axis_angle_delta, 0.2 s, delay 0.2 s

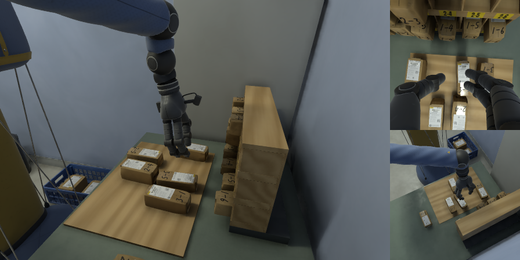R 846 -45 150, 24 -1 -97, -6 -100 0, 42, tips 0 -33 177, 15 32 178, -15 31 178. Base. Camera 972 -593 503, -15 87 -47, 98 18 2

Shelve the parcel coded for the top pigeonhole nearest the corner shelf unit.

position: 0.5 -6.4 -2.5; rotation: -0.12 0.99 -0.11 16.8; gripper: 5.2; thumb: 0.0 -0.6 0.0; index: 0.0 0.5 0.0; middle: 0.0 0.6 0.0
base: 0.0 0.0 0.0
